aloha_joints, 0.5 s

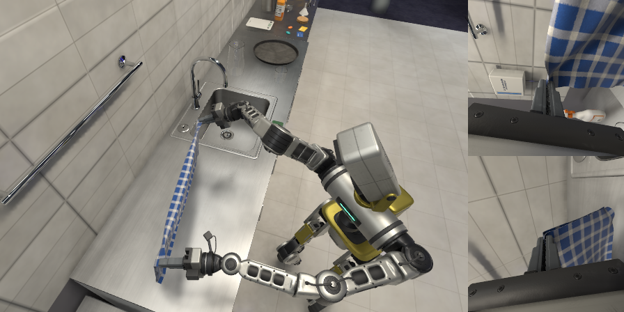R joints 131 5 101 108 125 60 -13, 398 -641 247, 75 -51 -43, -35 24 -90, 3. L joints 91 -7 -87 36 -161 17 -28, 748 -118 247, 88 -47 -7, 0 14 -99, 3. Torso joints 403. Camera 699 195 1096, -31 -54 -78, -89 46 3
[1.585, -0.130, -1.523, 0.634, -2.803, 0.296, -0.482, 0.03, 2.295, 0.086, 1.768, 1.877, 2.181, 1.042, -0.225, 0.03, 0.403]

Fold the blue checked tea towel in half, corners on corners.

[1.535, -0.157, -1.400, 0.583, -2.857, 0.275, -0.575, 0.05, 2.284, 0.091, 1.777, 1.873, 2.224, 1.042, -0.246, 0.05, 0.403]
